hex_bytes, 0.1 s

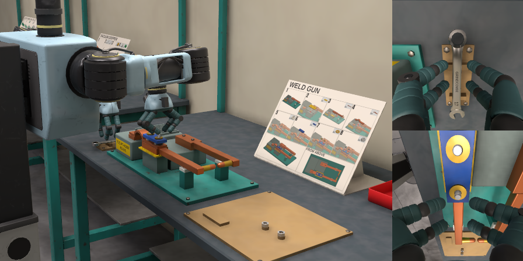R -105 487 1647, 10 99 -14, 84 0 54, 28, tips 19 -22 109, 19 22 109, -19 21 109, -19 -22 109. L -320 571 1947, 0 100 0, -54 0 84, 27, tips 19 22 131, 19 -22 131, -19 -22 131, -19 22 131. Base. Camera 611, 0 27 96, 100 -1 0

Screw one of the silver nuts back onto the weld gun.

7F27FD7B8800800800BF2800800800800800800800800800800800800800800800800800800C0F800800800800800800800800800800800800800800800
